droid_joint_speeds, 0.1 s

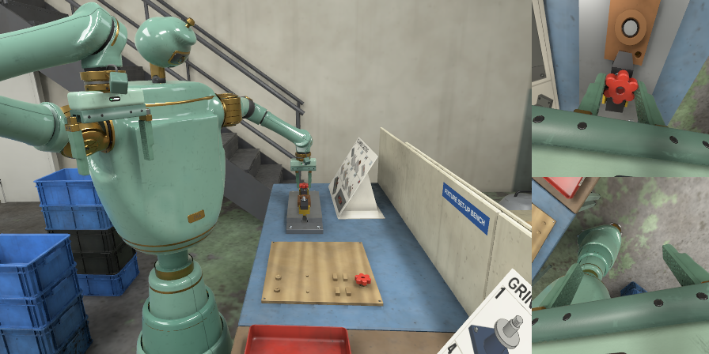R joints 141 65 -106 123 -105 129 -168, 328 -292 450, 0 0 -100, 0 -100 0, 110. L joints 97 127 -123 90 107 -69 -75, 62 673 92, 1 0 -100, -85 -53 -1, 40. Torso joints 403. Base. Camera 925 -584 588, -63 73 -28, 76 64 -4

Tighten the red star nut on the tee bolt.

[0.03, 0.01, -0.01, -0.02, -0.01, 0.03, -0.04, 0.00, 0.07, 0.08, 0.06, 0.09, -0.08, -0.17, -0.81, 0.73, -0.008, 0.000, 0.000, 0.00]
